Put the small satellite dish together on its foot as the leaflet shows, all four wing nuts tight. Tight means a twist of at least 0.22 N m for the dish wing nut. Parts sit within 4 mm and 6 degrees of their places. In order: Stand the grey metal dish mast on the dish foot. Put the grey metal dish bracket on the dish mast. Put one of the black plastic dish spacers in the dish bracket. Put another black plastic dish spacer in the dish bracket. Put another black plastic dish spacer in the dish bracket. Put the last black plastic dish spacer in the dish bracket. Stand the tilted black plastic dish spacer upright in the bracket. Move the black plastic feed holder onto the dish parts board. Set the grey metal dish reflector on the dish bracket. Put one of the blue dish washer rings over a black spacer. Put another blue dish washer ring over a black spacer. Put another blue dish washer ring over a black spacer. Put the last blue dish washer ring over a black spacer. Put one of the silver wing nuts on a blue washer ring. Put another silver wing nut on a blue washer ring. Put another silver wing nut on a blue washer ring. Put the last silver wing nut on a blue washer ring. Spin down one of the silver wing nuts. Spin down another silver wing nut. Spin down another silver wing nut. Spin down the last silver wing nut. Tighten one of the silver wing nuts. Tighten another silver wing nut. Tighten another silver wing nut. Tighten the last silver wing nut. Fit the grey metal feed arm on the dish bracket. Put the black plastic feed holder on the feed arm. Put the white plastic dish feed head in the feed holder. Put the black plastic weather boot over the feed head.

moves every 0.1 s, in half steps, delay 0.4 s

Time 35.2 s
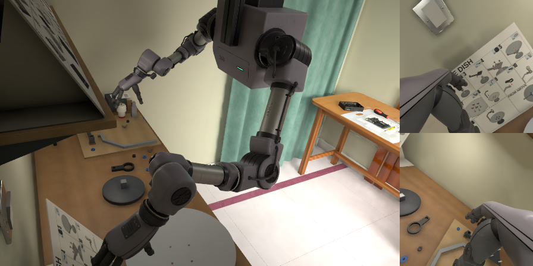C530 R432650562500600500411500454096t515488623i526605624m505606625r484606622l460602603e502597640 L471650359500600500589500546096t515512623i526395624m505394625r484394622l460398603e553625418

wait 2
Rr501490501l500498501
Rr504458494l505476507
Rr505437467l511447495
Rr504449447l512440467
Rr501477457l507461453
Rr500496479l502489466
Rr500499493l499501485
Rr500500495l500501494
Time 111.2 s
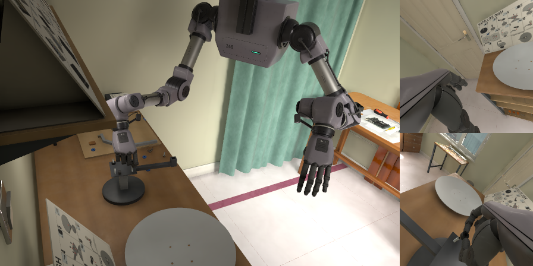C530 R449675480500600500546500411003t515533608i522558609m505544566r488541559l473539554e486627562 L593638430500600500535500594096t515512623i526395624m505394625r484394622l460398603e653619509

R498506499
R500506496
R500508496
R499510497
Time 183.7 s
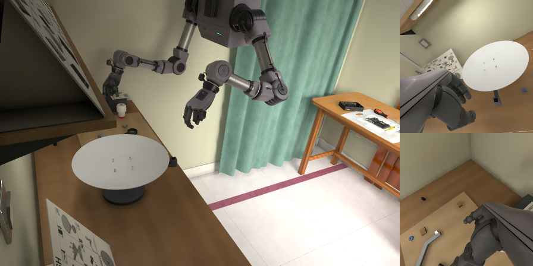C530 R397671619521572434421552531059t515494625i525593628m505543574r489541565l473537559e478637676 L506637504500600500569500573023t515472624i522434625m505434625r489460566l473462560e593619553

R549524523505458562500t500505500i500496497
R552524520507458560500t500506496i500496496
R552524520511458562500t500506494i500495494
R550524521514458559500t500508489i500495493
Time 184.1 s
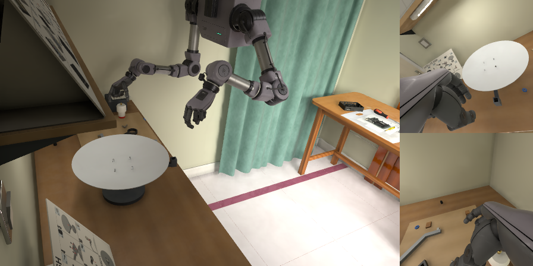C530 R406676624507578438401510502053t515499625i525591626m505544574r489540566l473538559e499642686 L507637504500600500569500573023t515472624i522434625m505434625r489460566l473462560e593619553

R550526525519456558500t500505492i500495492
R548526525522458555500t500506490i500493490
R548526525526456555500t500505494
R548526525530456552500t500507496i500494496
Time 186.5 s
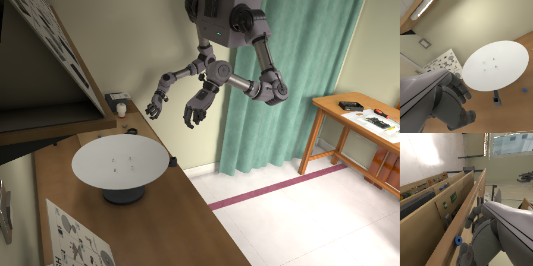C530 R441708644432564465545500411017t516524608i523569610m505544574r489540566l473538560e523636717 L507637504500600500569500573023t515472624i522434625m505434625r489460566l473462560e593619553

hold
R500500500
hold
hold
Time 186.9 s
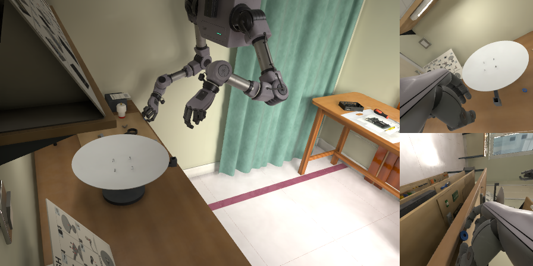C530 R436712642433565465546500411017t516524608i523569610m505544574r489540566l473538560e517638715 L507637504500600500569500573023t515472624i522434625m505434625r489460566l473462560e593619553

hold
R499502497
R497504497
R495504496
R500500500
Rt500499501
hold
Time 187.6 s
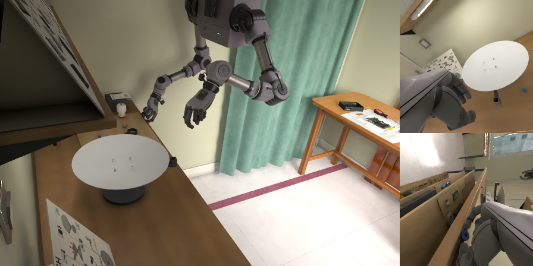C530 R436712641433565465546500411017t516524608i523569610m505544574r489540566l473538560e516639714 L507637504500600500569500573023t515472624i522434625m505434625r489460566l473462560e593619553

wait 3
Rt500501500i500498500
Rt500505500i500495500
hold
Ri500495500
Ri500495500
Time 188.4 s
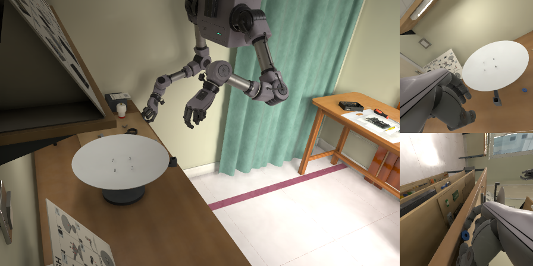C530 R436712641433565465546500411018t516524608i523569610m505544574r489540566l473538560e516639714 L507637504500600500569500573023t515472624i522434625m505434625r489460566l473462560e593619553

Rt500501500i500495500
Rt500502500i500495500
Rt500503500i500495500
Rt500500499i500499499
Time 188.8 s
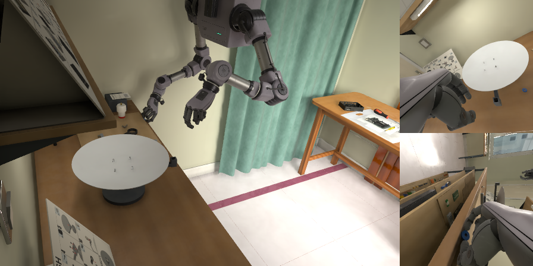C530 R436712641433565465546500411009t516529608i522562610m505544574r489540566l473538560e516639714 L507637504500600500569500573023t515472624i522434625m505434625r489460566l473462560e593619553

R499500497t500502499i500498498m500500497r500501498l500500498
Rr500500497
R498500499t501504499i500497499m500500497r500500497l500500497
Ri500497499m500500497r500500497
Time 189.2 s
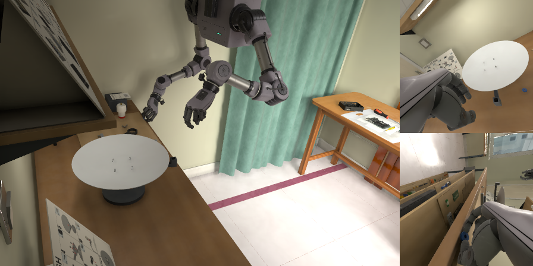C530 R436712641433565465546500411007t515529608i522559610m505544574r489540566l473538560e516639714 L507637504500600500569500573023t515472624i522434625m505434625r489460566l473462560e593619553

Rm500500497l500500498
Rm500500497r500501498l500501498
R498502499r500501498
hold
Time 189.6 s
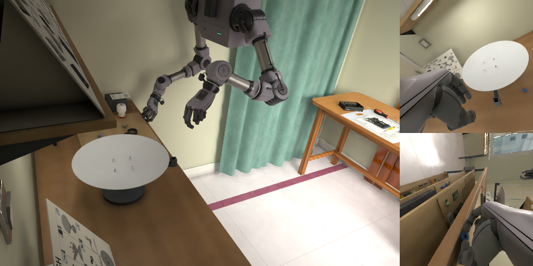C530 R436712641433565465546500411007t515530608i522559609m505544571r489540563l473538557e516639714 L507637504500600500569500573023t515472624i522434625m505434625r489460566l473462560e593619553

hold
hold
hold
hold
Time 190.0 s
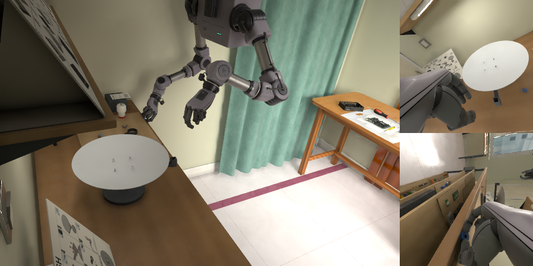C530 R436712641433565465546500411006t515530607i522559609m505544568r488541560l473539555e516639714 L507637504500600500569500573023t515472624i522434625m505434625r489460566l473462560e593619553

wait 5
R509478505499502497500
R510454512498504493500
R479436511499512480500
R437422504497522469500
R408418495496526466500
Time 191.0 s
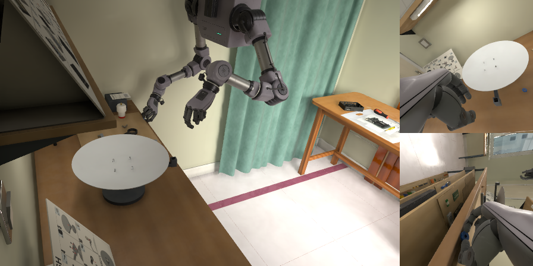C530 R436712641433565465546500411006t515530607i522559609m505544568r488541560l473539555e516639714 L507637504500600500569500573023t515472624i522434625m505434625r489460566l473462560e593619553

R401424495498528465500
R399432496500528466500
R397442496500528470500
R391448493502530471500
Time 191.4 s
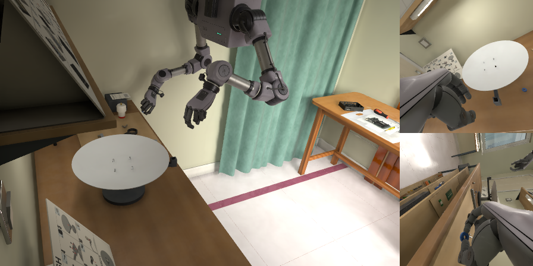C530 R431700643439573470537493407006t516530608i522558609m505544568r488541560l473539555e516638717 L507637504500600500569500573023t515472624i522434625m505434625r489460566l473462560e593619553

R390450491502530471500
R388450490504530472500
R390452493506532472500
R391454493505532474500
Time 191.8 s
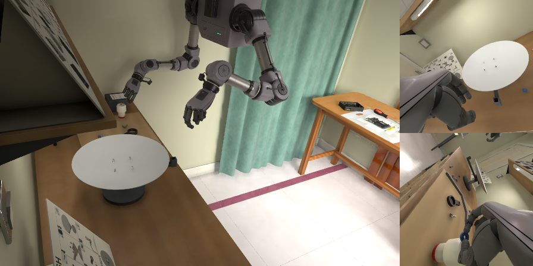C530 R410685643454587480515485402006t516530608i522558609m505544568r488541560l473539555e495640716 L507637504500600500569500573023t515472624i522434625m505434625r489460566l473462560e593619553

R391454495505532474500
R397454496507530477500
R405456496508530479500
R428468499506524485500
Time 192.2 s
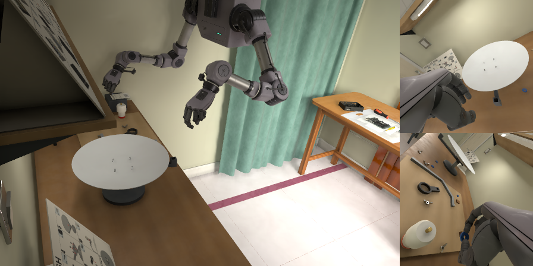C530 R386675642471595491489487401006t516530608i522558609m505544568r488541560l473539555e472637707 L506637504500600500569500573023t515472624i522434625m505434625r489460566l473462560e593619553

R451478499504516489500
R475490499
R492496499502502501500
hold
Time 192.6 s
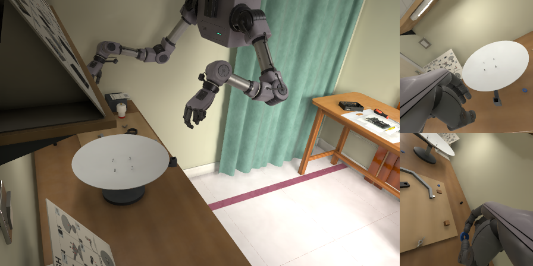C530 R365666642488599500465496406006t516530608i522558609m505544568r488541560l473539555e451627695 L506637504500600500569500573023t515472624i522434625m505434625r489460566l473462560e593619553

R502502501
hold
hold
B501502503
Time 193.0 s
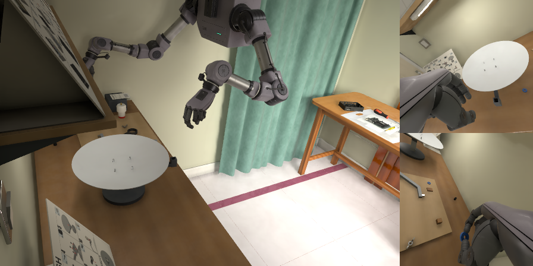C530 R358662642493600502458499409006t516530608i522558609m505544568r488541560l473539555e445622690 L507637504500600500569500573023t515472624i522434625m505434625r489460566l473462560e593619553

B503506512
B506513525
B509520538
B511527549
B513532559
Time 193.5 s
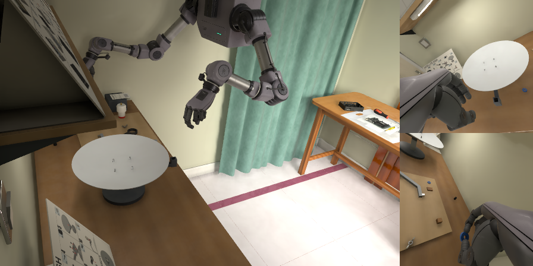C530 R358663640493600503459500409006t516530608i522558609m505544568r488541560l473539555e444623688 L508637503500600500568500573023t515472624i522434625m505434625r489460566l473462560e595619553

B515535566
B516538571
B517540575
B517541577
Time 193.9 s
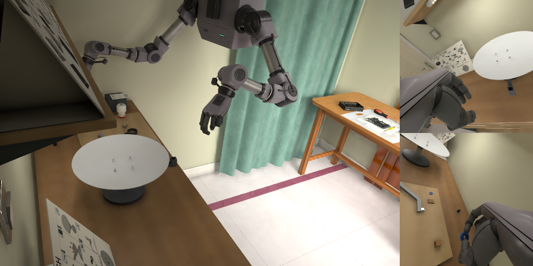C530 R362663613493600502468499405006t516530608i522558609m505544568r488541560l473539555e444622671 L525637492500600500560500580023t515472624i522434625m505434625r489460566l473462560e606619551

B515539573
B514537569
B514533561
Rt500504499i500498500l500500499 B513529554
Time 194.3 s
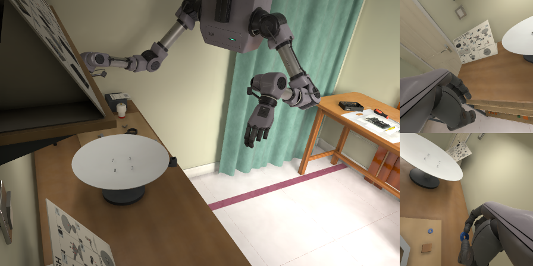C530 R380662559492600500489500401006t516530608i522558609m505544568r488541560l473539555e447622633 L565637476500600500542500591023t515472624i522434625m505434625r489460566l473462560e631619550

B510522542
B507516531
B504509518
hold
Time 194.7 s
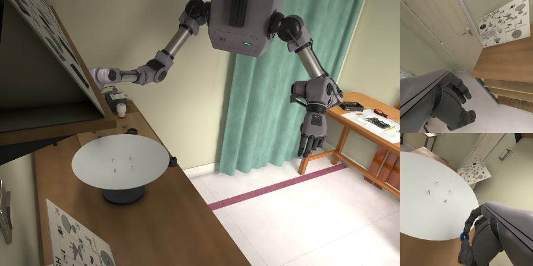C530 R412663507493600499512500401006t516530608i522558609m505544568r488541560l473539555e462622591 L611637467500600500520500598023t515472624i522434625m505434625r489460566l473462560e660619556

hold
hold
hold
hold
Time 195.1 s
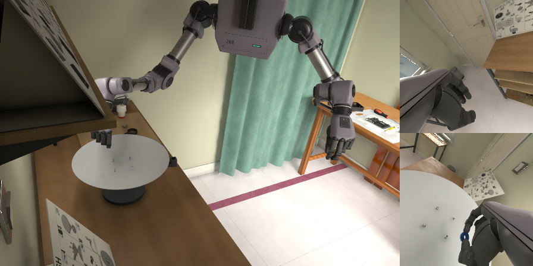C530 R426663491493600498520500402005t515531608i522558610m505544568r488541560l473539554e467622581 L627637467500600500513500599023t515472624i522434625m505434625r489460566l473462560e667619559

hold
R505530498500498500500
R513556494
R517562494500498500500
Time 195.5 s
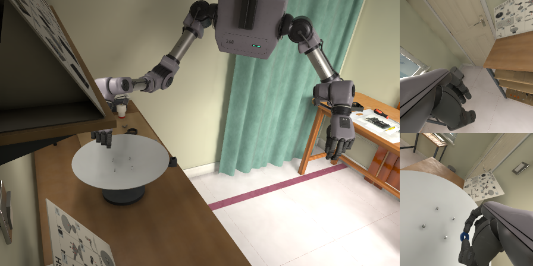C530 R425663491493600498520499402005t515531608i522558610m505544568r488541560l473539554e467623582 L626637468500600500513500599023t515472624i522434625m505434625r489460566l473462560e667619559

R513548494500498500500
R506526496
R503508499
hold
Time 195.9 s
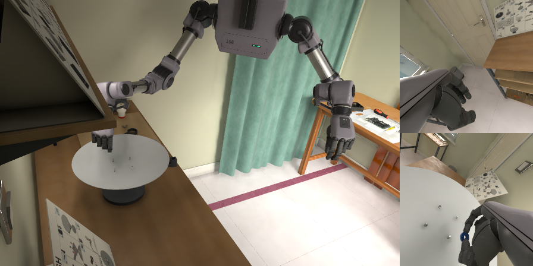C530 R426669491493600498521499402005t515531608i522558610m505544568r488541560l473539554e468623581 L626637467500600500513500599023t515472624i522434625m505434625r489460566l473462560e667619559

hold
hold
hold
hold
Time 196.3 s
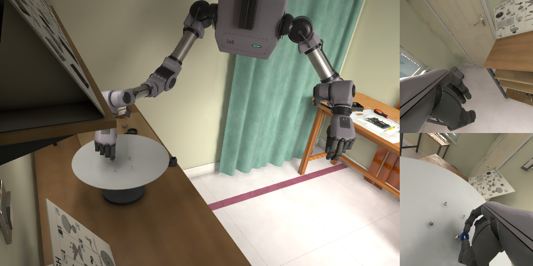C530 R428675490493600498522499402005t515531608i522558610m505544568r488541560l473539554e470623580 L627637467500600500513500599023t515472624i522434625m505434625r489460566l473462560e667619559

R498500499
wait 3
R500500500503500503500
R500500500506500507500
R503500499509500505500
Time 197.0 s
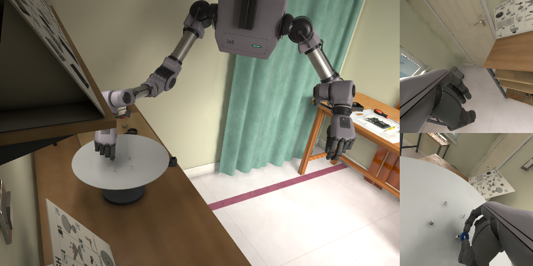C530 R428675490493600498522499402005t515531608i522558610m505544568r488541560l473539554e470623580 L627637467500600500513500599023t515472624i522434625m505434625r489460566l473462560e667619559

R503502499509500505500
R501500498508500507500
R501500498508500507500
R501500498510500508500
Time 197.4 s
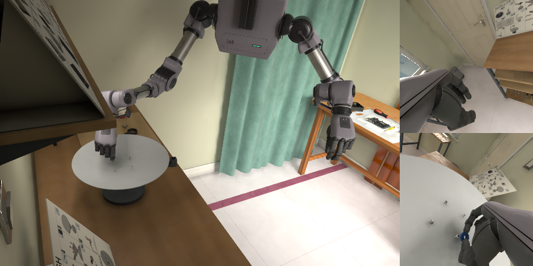C530 R428675490490599502521504402005t515531608i522558610m505544568r488541560l473539554e471623578 L627637467500600500513500599023t515472624i522434625m505434625r489460566l473462560e667619559

R503500499511500506500
R503500499509500505500
R503502499508500507500
R503502499508500507500
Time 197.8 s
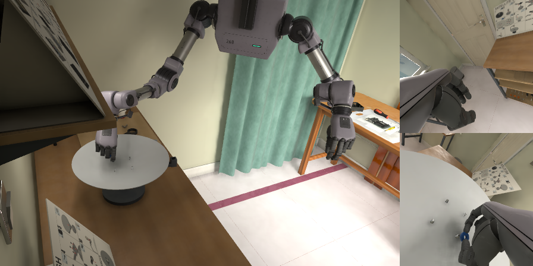C530 R428675490486599507521510403005t515531608i522558610m505544568r488541560l473539554e473623576 L627637467500600500513500599023t515472624i522434625m505434625r489460566l473462560e667619559

R503500499509500505500
R501500498509500505500
R501502498508498507500
hold
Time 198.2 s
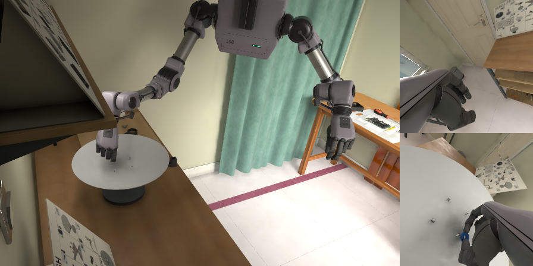C530 R428676490481597514520518404005t515531608i522558610m505544568r488541560l473539554e475621572 L627637467500600500513500599023t515472624i522434625m505434625r489460566l473462560e667619559

R502500501502500501500
hold
hold
hold
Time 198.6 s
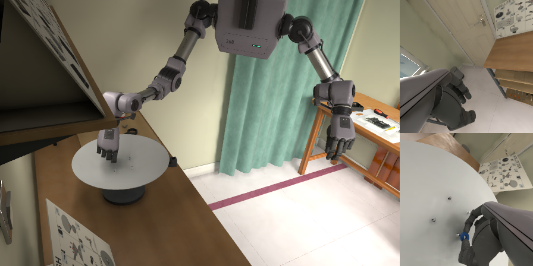C530 R428676490477595519520524405005t515531608i522558610m505544568r488541560l473539554e477620569 L627637467500600500513500599023t515472624i522434625m505434625r489460566l473462560e667619559

R504502501
R506504502
R507506503
R506504502
R502504501
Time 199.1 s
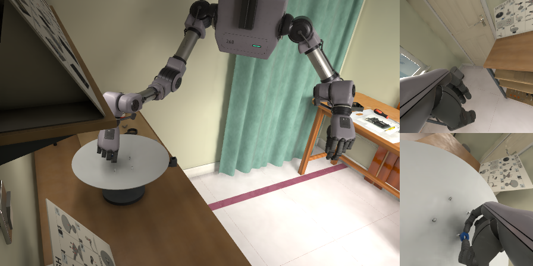C530 R429676490477595520520524405005t515531608i522558610m505544568r488541560l473539554e477620569 L627637467500600500513500599023t515472624i522434625m505434625r489460566l473462560e667619559

R499506497
R497508497
R497508497
R498510499
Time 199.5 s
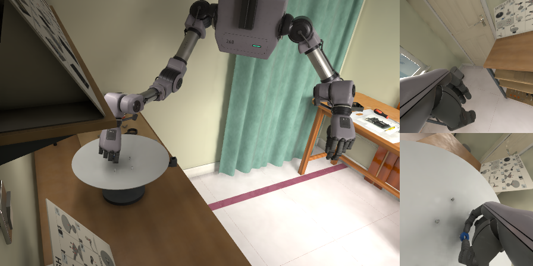C530 R430677490477595520520524405005t515531608i522558610m505544568r488541560l473539554e478621570 L627637467500600500513500599023t515472624i522434625m505434625r489460566l473462560e667619559

R500512500
R501514503
R499494502
Ri500497499
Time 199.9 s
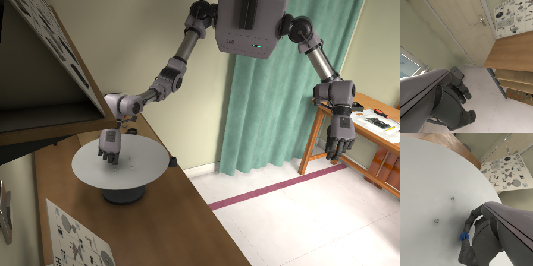C530 R429678490477595520520524405005t515530608i522557609m505544568r488541560l473539554e477620569 L627637467500600500513500599023t515472624i522434625m505434625r489460566l473462560e667619559

Ri500497499
hold
Rt501503499
hold
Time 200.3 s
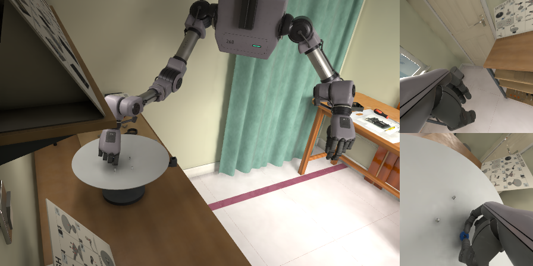C530 R429678490477595519520524405003t515532608i522556609m505544568r488541560l473539554e477620569 L627637468500600500513500599023t515472624i522434625m505434625r489460566l473462560e667619559

hold
R498500499
R499502497498502499500
R499504497
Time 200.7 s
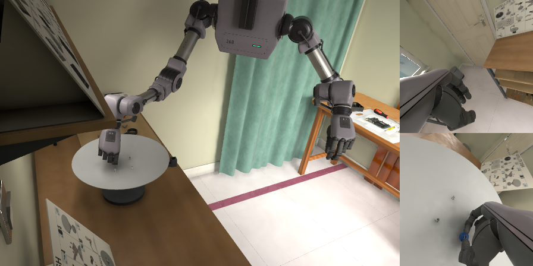C530 R429678490477595520520524405004t515531608i522556609m505544568r488541560l473539554e477620569 L627637467500600500513500599023t515472624i522434625m505434625r489460566l473462560e667619559

R500506500500500500500
R500506500
R500508500
R500508500
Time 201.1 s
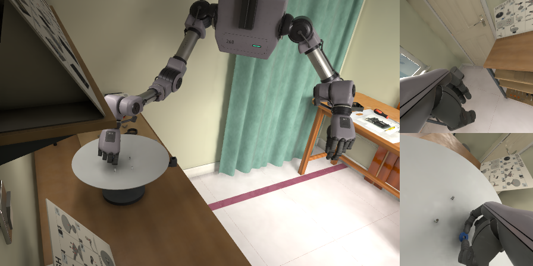C530 R429679490477596519519524405005t515530609i522556609m505544568r488541560l473539554e477620569 L627637467500600500513500599023t515472624i522434625m505434625r489460566l473462560e667619559

R500506500i500497499
Rt500504499
hold
hold
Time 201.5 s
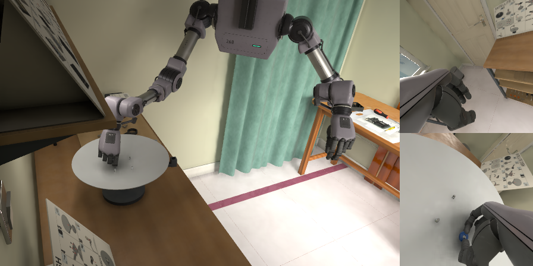C530 R429680490477595519520524405003t516532609i522555608m505544568r488541560l473539554e477620569 L627637467500600500513500599023t515472624i522434625m505434625r489460566l473462560e667619559

Ri500498500
R500500500500500500500t501505498
hold
Ri500498500
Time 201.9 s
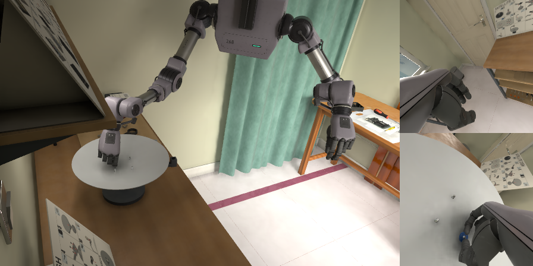C530 R429680489477596519520523405002t515532609i521553608m505544568r488541560l473539554e477620569 L626637467500600500513500599023t515472624i522434625m505434625r489460566l473462560e667619559

hold
R500500500
Ri500498499
hold
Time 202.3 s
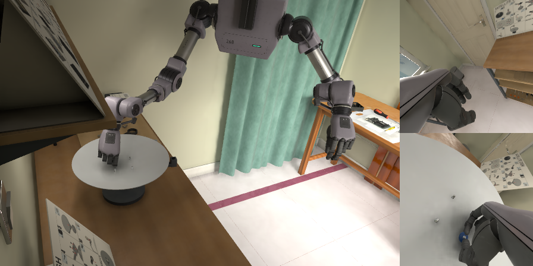C530 R429680489477596519520523405001t515532609i521553608m505544568r488541560l473539554e477620569 L626637467500600500513500599023t515472624i522434625m505434625r489460566l473462560e667619559

hold
Rt501505498
Rt501503498i500501500m500500502r500500502l500500502
Rt500501500i500503501m500500503r500499503l500499503
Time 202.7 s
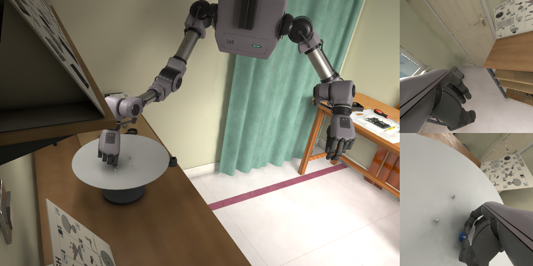C530 R429680489477596519520523405001t515532609i521553609m505544568r488541560l473539554e477620569 L627637467500600500513500599023t515472624i522434625m505434625r489460566l473462560e667619559

Rt500499499i500505501m500500504r500499504l500499503
Rt501498499i501506501m500500503
Rt501496499i501507501m500500503r500500502l500500502
Rt501493501i501509501r500500502l500500502
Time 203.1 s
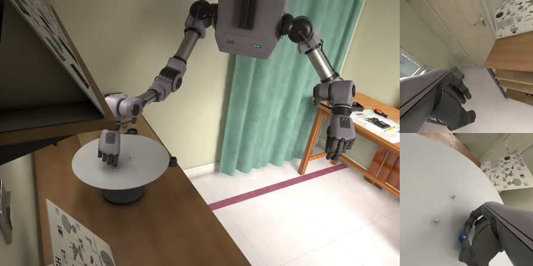C530 R429680489477596519520523405001t515532609i521553608m505544569r488541561l473538555e477620569 L627637467500600500513500599023t515472624i522434625m505434625r489460566l473462560e667619559

Rt500494500i501508501
Rt500497499i501507500m500500501
Rt500500499r500500501
hold
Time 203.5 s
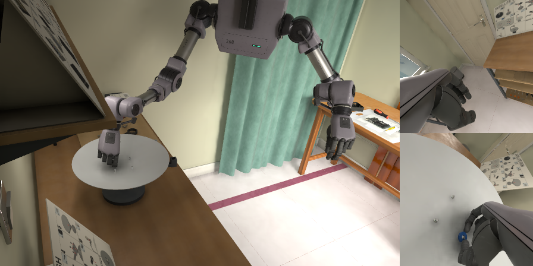C530 R429680489477596519520523405008t516529609i522560609m505543573r489540564l473538558e477620569 L627637467500600500513500599023t515472624i522434625m505434625r489460566l473462560e667619559

R503488510i500501501
R507462520501498498500
R513448545498496493500
R520450578496492488500t500499500
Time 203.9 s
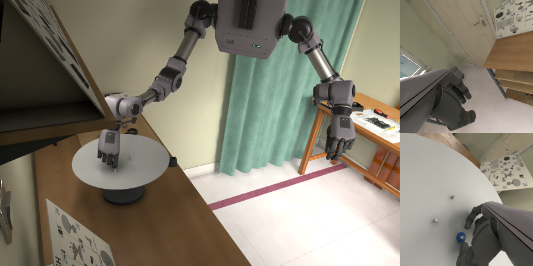C530 R429680489477596518520523405016t516525608i523567608m505543574r489540566l473538559e477620569 L626637467500600500513500599023t515472624i522434625m505434625r489460566l473462560e667619559

R528462607495488485500
R536474616495488485500
R538482615495488485500i500501500
R537488612493488485500
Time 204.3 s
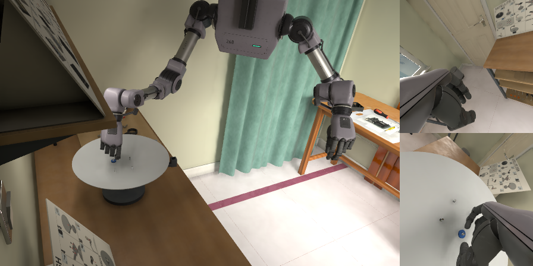C530 R431672496480597517522521405016t516525608i523568609m505543574r489540566l473538559e477624575 L627637467500600500513500599023t515472624i522434625m505434625r489460566l473462560e667619559

R536500614490486486500
R539514617487486484500
R539540600487490484500
R534570581486494486500
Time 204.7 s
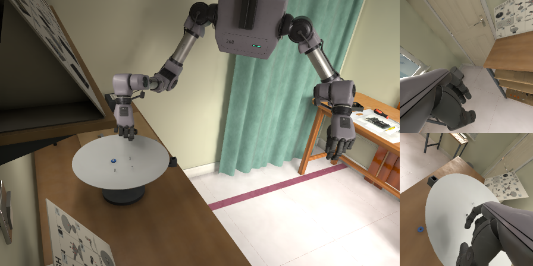C530 R440667520488599511533514407017t516524608i523568609m505543574r489540566l473538559e471633603 L627637467500600500513500599023t515472624i522434625m505434625r489460566l473462560e667619559

R526596555488496491500
R518610537491498495500
R511614515500496496500
R505608498505494498500
